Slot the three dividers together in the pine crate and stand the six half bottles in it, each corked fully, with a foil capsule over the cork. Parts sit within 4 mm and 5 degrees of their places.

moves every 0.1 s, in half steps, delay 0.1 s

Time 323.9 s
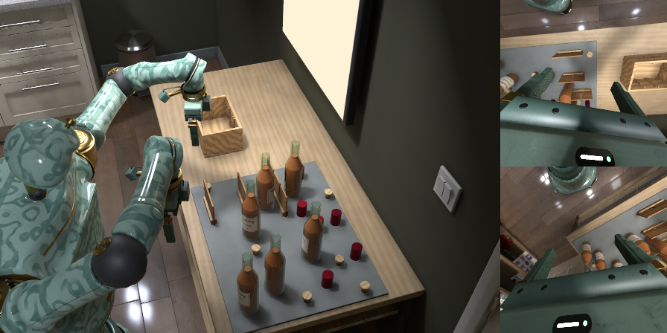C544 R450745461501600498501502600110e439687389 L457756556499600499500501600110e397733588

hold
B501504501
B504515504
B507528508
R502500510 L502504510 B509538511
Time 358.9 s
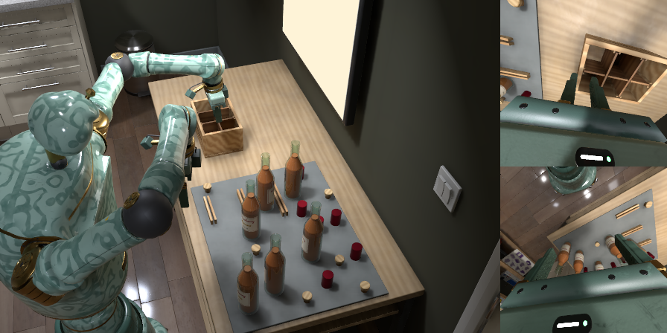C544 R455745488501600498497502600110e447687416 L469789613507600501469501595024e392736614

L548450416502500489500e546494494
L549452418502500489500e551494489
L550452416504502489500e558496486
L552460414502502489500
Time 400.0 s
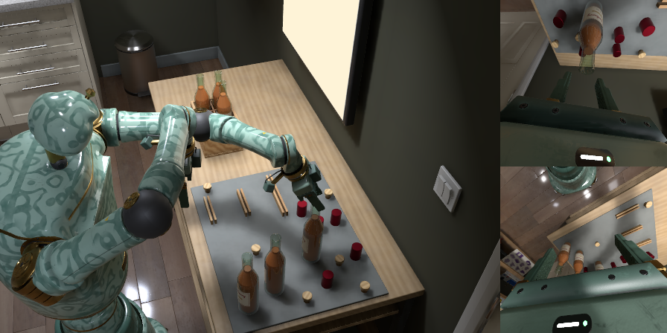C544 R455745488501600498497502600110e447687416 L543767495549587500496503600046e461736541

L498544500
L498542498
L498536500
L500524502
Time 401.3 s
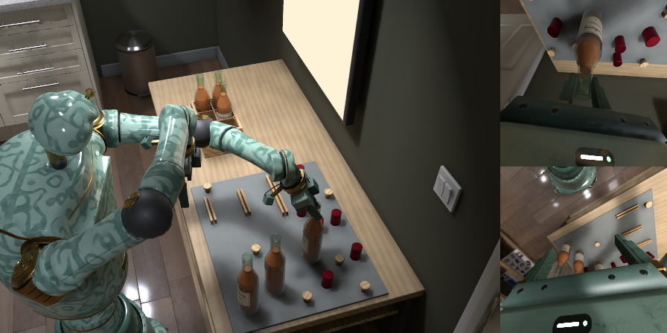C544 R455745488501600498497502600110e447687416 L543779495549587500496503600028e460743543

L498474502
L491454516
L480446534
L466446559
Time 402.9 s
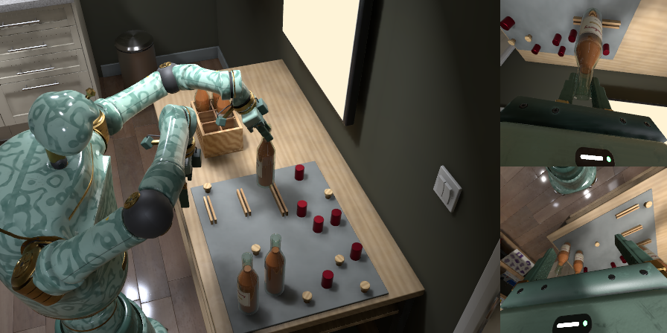C544 R455745488501600498497502600110e447687416 L508754553548588505486503599028e433734595

L438474588502494498500
L438474588500494498500
L440474588500494498500
L441474590500494498500
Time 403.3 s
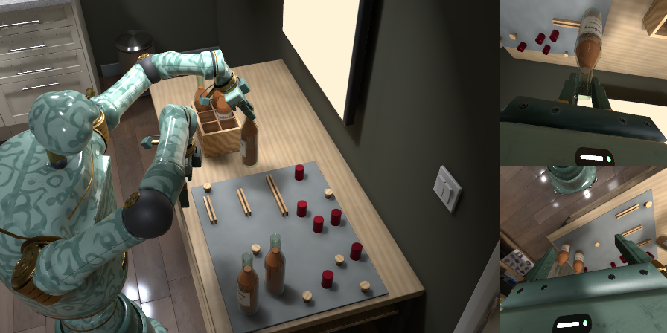C544 R455745488501600498497502600110e447687416 L496749571549587507482503598028e417732606

L439474592500494498500
L441476590502494500500
L441476590502494500500
L443478591500494498500
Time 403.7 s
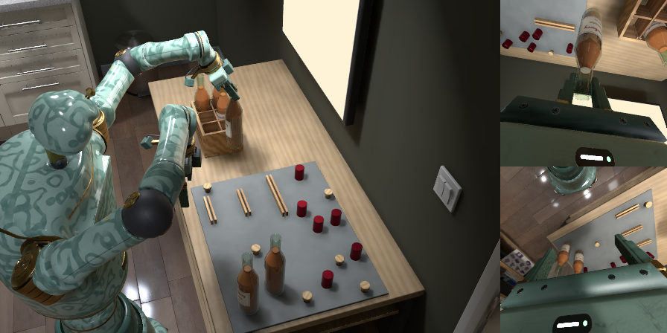C544 R455745489501600498497502600110e447687416 L484745591548587509478502597028e399732612

L443482593500494498500
L440486596502494500500
L441488594502494500500
L445494593500494498500
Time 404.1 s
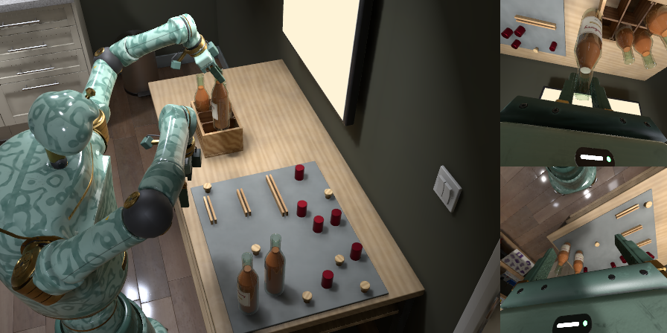C544 R455745489501600498497502600110e447687416 L472743611548587511474502597028e383731614

L447500593500494500500e451504496
L452506586e459508495
L460510572e469504495
L473520553500498500500e475504496
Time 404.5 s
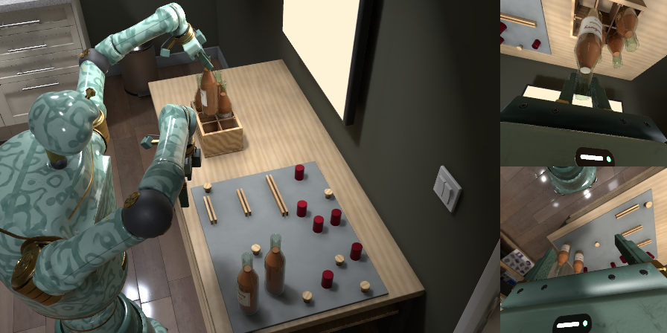C544 R455745489501600498497502600110e447687416 L461744631548587512471503596028e371731613

L484526533e483504497
L493524516e483504497
L496518501e489504498
L497506496
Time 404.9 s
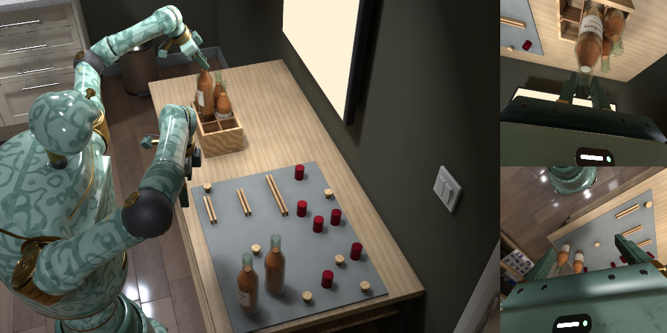C544 R455745489501600498497502600110e447687416 L459750638548587513470503595028e367732612

hold
hold
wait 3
L497494496
L497494494
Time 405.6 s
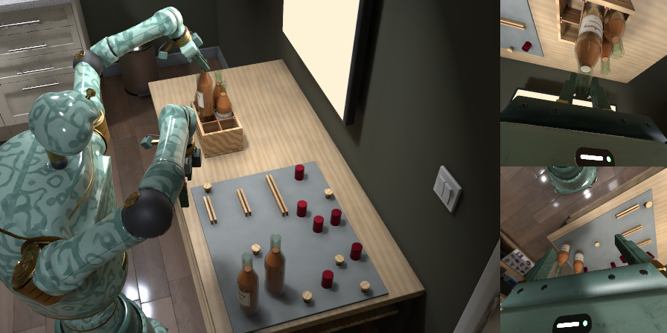C544 R455745489501600498497502600110e447687416 L458751637548587512470503595028e367732612

hold
hold
hold
L498500502
L499504504
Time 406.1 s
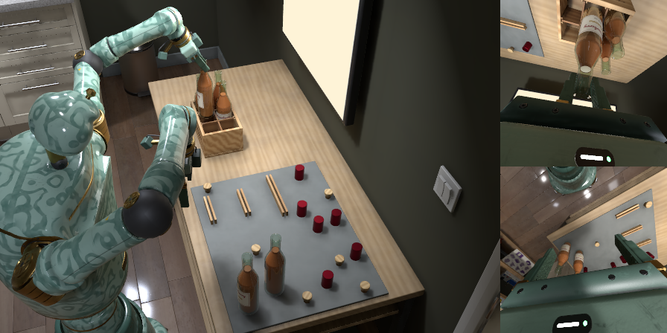C544 R455745489501600498497502600110e447687416 L458751637548587512470503595028e366732612

L496508503
L498510500
L498512498
L498516498
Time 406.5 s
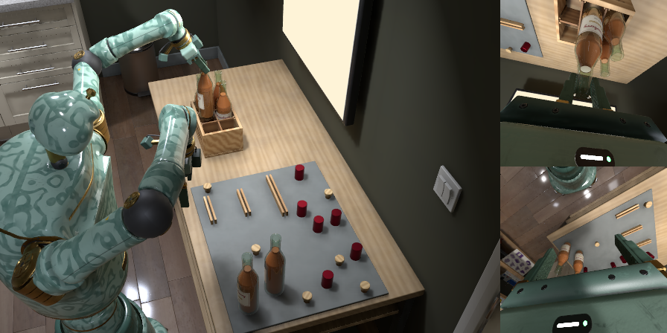C544 R455745489501600498497502600110e447687416 L458754638548587512470503595028e366733612

L496526499
L496536499
L495542497
L497546496
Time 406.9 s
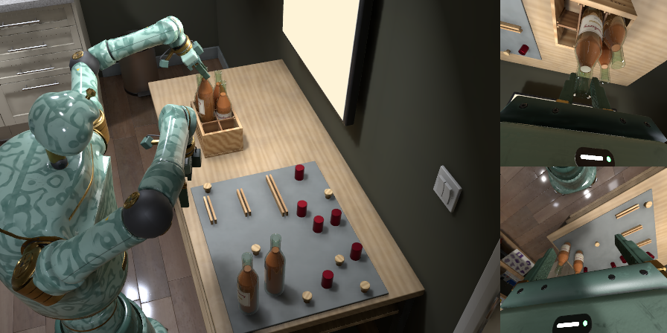C544 R455745489501600498497502600110e447687416 L458761638548587512470503595028e363733612

L497548494
L497548494e494510499
L497544496
L495534497
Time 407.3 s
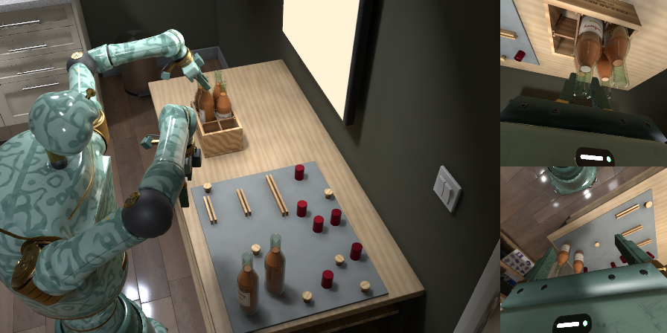C544 R455745489501600498497502600110e447687416 L458772638548587513470502595028e361734611

L495524497
L498514498
L498504498
hold
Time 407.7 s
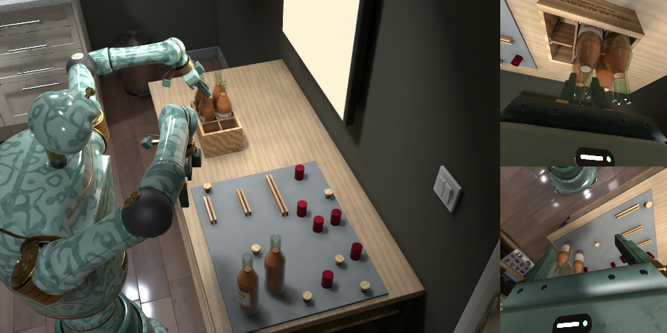C544 R455745488501600498497502600110e447687416 L458778638548587513470503595028e361734611

hold
hold
L498496500500500500500
hold
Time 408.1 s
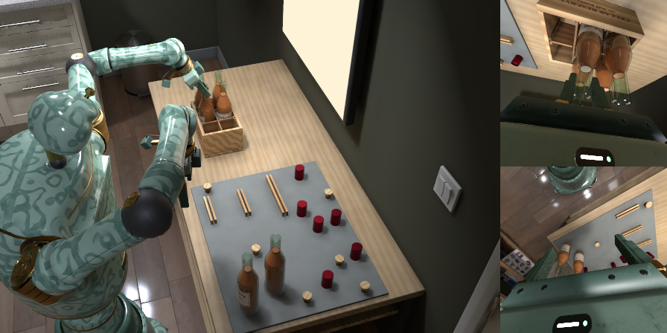C544 R455745488501600498497502600110e447687416 L458778637548587513470503595028e361734611

L500496500
L500496498
hold
hold
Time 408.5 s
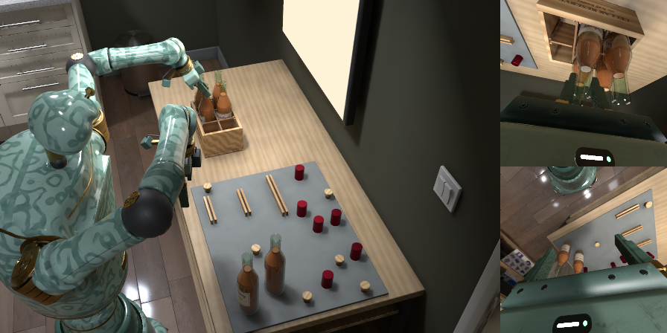C544 R455745488501600498497502600110e447687416 L458778638548587513470503595028e361734611

hold
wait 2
L500498500500500500518
hold
hold
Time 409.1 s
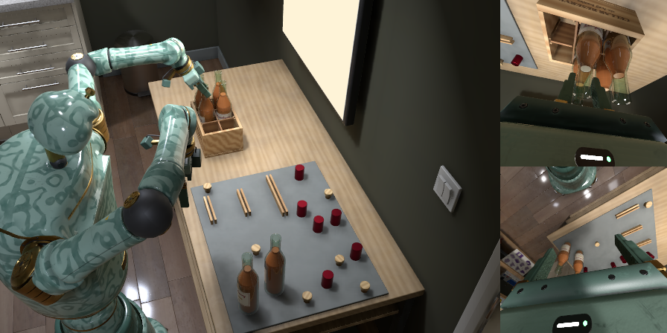C544 R455745488501600498497502600110e447687416 L458778638549587513470503595045e361734611

L498500498
L498498498
L500488500
L502474500500500502500
L505450491
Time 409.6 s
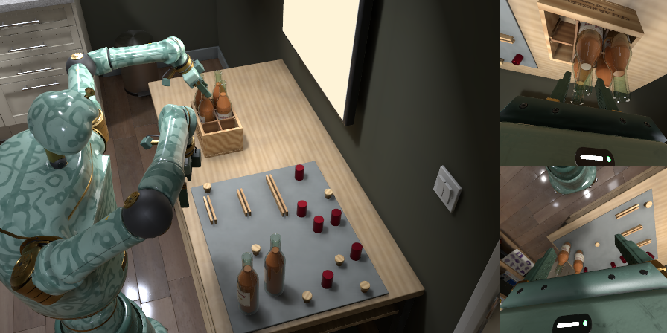C544 R455745488501600498497502600110e447687416 L458776638548587513470503595046e361734611

L506428479
L517420456500502500500
L529424436498502502500
L541438420499504504500
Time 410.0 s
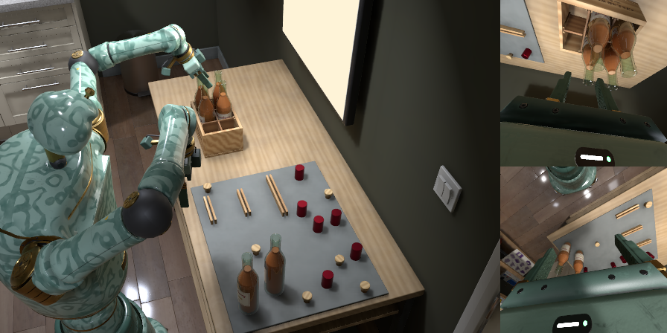C544 R455745488501600498497502600110e447687416 L461762631548587512471503596046e363732612

L547456410
L552470402498506502500
L551478400498506502500
L552484402499506504500
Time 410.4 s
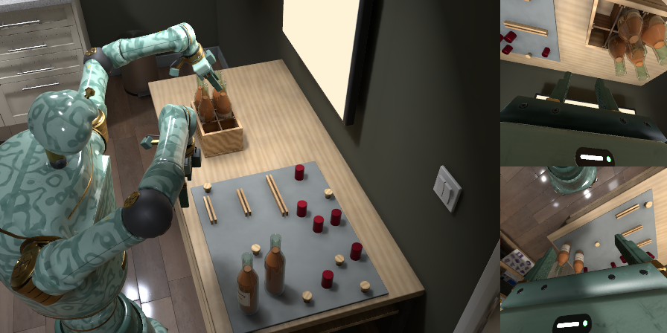C544 R455745488501600498497502600110e447687416 L471753611546588510474503597046e375731614

L552488404499506504500
L552490402498506502500
L549494400498504502500e589498488
L547494398498504502500e590492480
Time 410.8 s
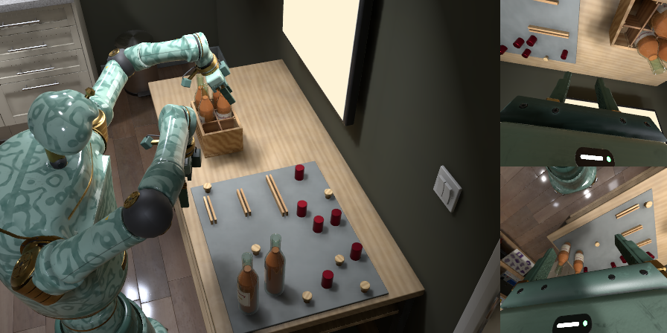C544 R455745488501600498497502600110e447687416 L482751591544589508478503597046e393732613

L547494396501506504500e593492474
L545498397501506504500e593490465
L545500397498506502500
L545504397498506502500
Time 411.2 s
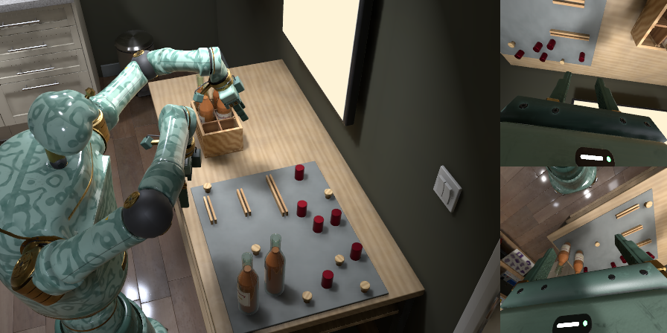C544 R455745488501600498497502600110e447687416 L493750568541591506481502598046e413730608

L543508399498506502500
L543506397498506502500
L543504395498504502500
L538502394498504502500
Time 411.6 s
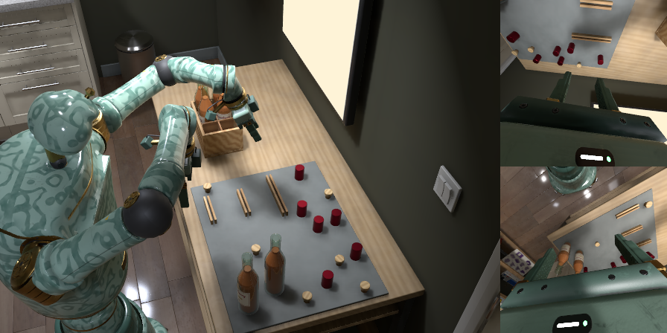C544 R455745488501600498497502600110e447687416 L502752546539592504485502599046e431728597

L534502394500506502500
L533504397500506502500
L531506397498506502500
L528508392498506502500
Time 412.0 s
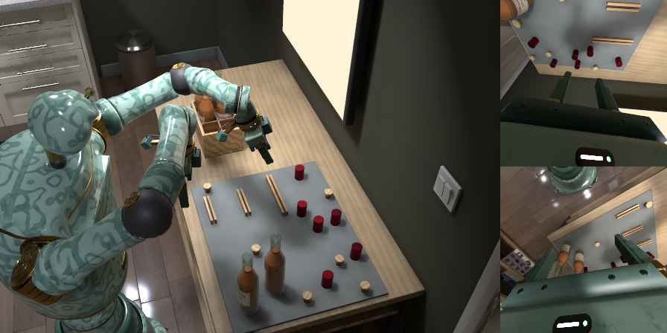C544 R455745488501600498497502600110e447687416 L510753524537593503488502599046e446725581

L525510388498506502500e547504409
L521510389498506502500
L517510387498506502500
L513512388
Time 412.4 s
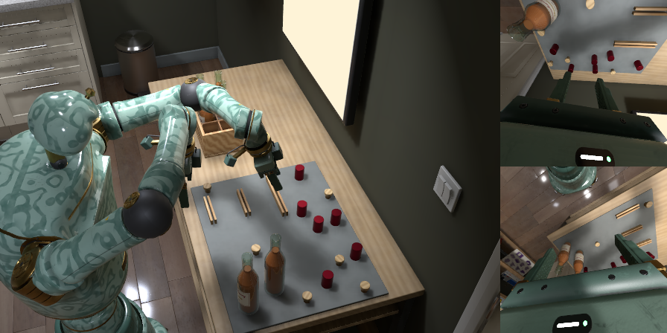C544 R455745488501600498497502600110e447687416 L515755500534594501492502600046e456725561

L507514391498504500500
L500518396498504500500
L494524406498504500500
L491530424
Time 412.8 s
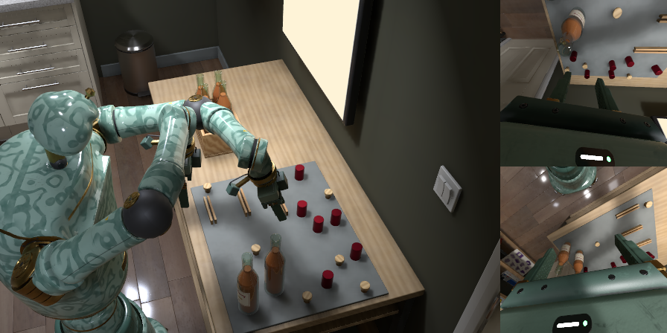C544 R455745488501600498497502600110e447687416 L516759476533594500494502600046e460724540

L491532449
L494530475
L497524494
L498514500
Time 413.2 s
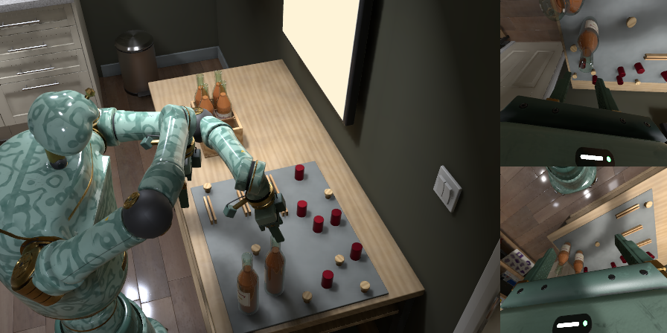C544 R455745488501600498497502600110e447687416 L515765467533594499495502600046e460727530

L500504500500500500500
hold
hold
hold
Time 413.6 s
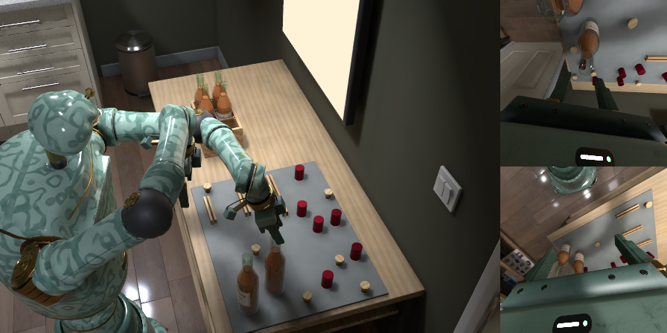C544 R455745488501600498497502600110e447687416 L515766467533594499495502600046e460728530

hold
L498500502
L499500504
hold
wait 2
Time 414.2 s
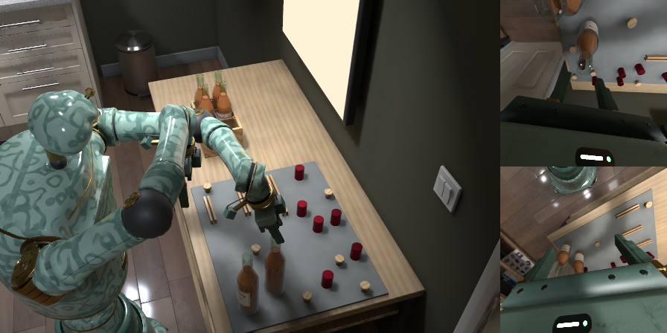C544 R455745488501600498497502600110e447687416 L515767468533594499495502600046e460729531

L496510499
L493522497
L491534497
L494544499
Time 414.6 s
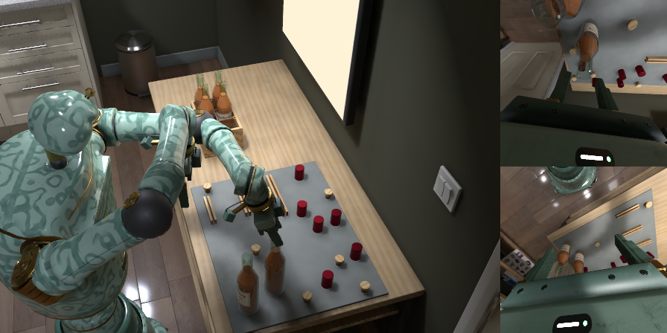C544 R455745488501600498497502600110e447687416 L514770467533594499495502600046e461730531

L496544501
L498536502
L498526502
L498516500
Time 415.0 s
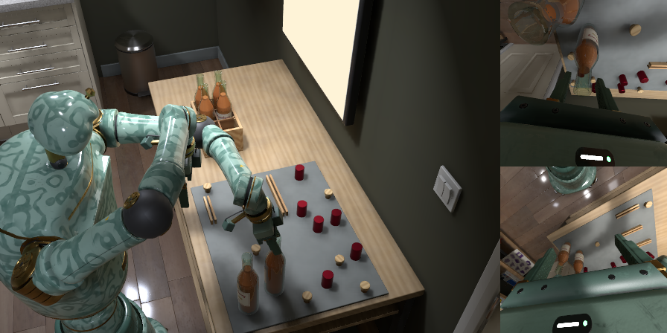C544 R455745488501600498497502600110e447687416 L513779467533594499495502600046e461735532

L498508500
hold
hold
L500498500500500498460
